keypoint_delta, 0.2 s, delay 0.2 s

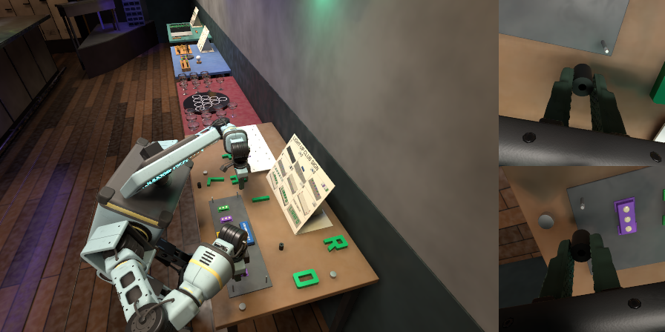R -61 890 511, 1 100 0, -25 1 97, 18. L -57 896 984, 0 100 0, -24 0 97, 18. Base. Camera 1018, -1 62 78, 100 2 0

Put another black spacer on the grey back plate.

R482523499495500517502500484 L478518525503501483495501517 B500500500
